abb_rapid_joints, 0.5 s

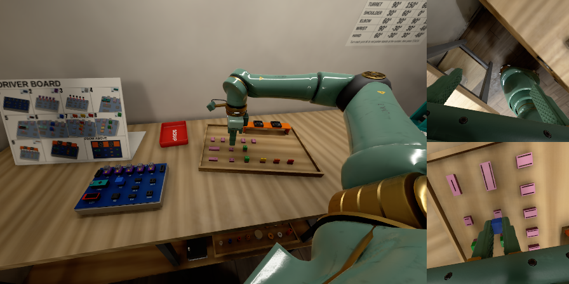R joints 124 70 -111 108 -116 105 -44, 476 -372 62, 0 0 -100, 75 -66 0, 15. L joints 146 64 -107 103 164 -136 91, 451 359 237, 0 0 -100, 0 -100 0, 110. Torso joints 229. Base. Head -38 40. Camera 182 -52 412, 61 -47 -64, -61 -79 0
T_ROB_R: MoveAbsJ [123.6,69.5,-110.8,108.5,-116.4,104.6,-44.2], vmax, fine, tool0;
T_ROB_R: g_MoveTo 14.6;
T_ROB_L: MoveAbsJ [146.0,64.3,-107.4,102.9,164.3,-136.5,90.8], vmax, fine, tool0;
T_ROB_L: g_MoveTo 110.0;
Set_torso [228.9];
Set_base [0.0,0.0,0.0];
Set_head [-37.7,39.9];

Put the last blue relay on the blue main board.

T_ROB_R: MoveAbsJ [124.1,69.3,-110.7,108.2,-116.3,105.3,-44.6], vmax, fine, tool0;
T_ROB_R: g_MoveTo 0.0;
Set_base [0.1,0.1,0.0];
